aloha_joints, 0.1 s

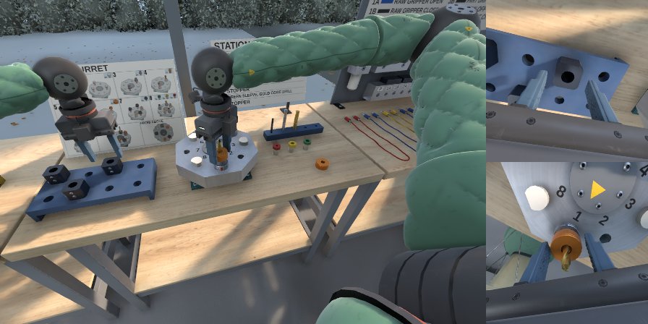R joints 114 51 -104 133 -76 83 -136, 548 -156 122, 0 1 -100, 58 -82 -1, 52. L joints 98 44 -91 114 97 -92 61, 699 135 102, 0 0 -100, -16 -99 0, 58. Torso joints 489. Base. Camera 139 -35 456, 69 -31 -65, -41 -91 0
[1.709, 0.767, -1.587, 1.982, 1.688, -1.597, 1.056, 0.53, 1.990, 0.886, -1.811, 2.318, -1.323, 1.455, -2.368, 0.47, 0.489, 0.000, 0.000, 0.000]

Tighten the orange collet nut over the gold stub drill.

[1.709, 0.767, -1.587, 1.982, 1.688, -1.597, 1.056, 0.53, 1.988, 0.886, -1.808, 2.317, -1.322, 1.457, -2.385, 0.14, 0.489, 0.000, 0.000, 0.000]
